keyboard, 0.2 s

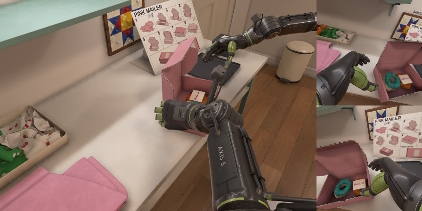R 220 438 787, -51 71 -49, -69 0 73, 79, tips 15 0 125, 21 94 126, 4 94 126, -13 96 122, -28 94 107. L 66 442 509, 18 69 70, 97 -1 -24, 79, tips 15 0 125, 21 -93 126, 4 -94 126, -13 -95 122, -28 -96 106. Base. Camera 596, 0 64 77, 100 0 0

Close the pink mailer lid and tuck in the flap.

R> a15 r7 w27 k1 q7 l1 x7 thumb 0 4 0 index 0 -1 0 middle 0 -7 0 ring 0 -3 0 little 0 -2 0 L> a25 r10 w7 e6 l1 x6 thumb 0 -5 0 index 0 5 0 middle 0 4 0 ring 0 3 0 little 0 1 1
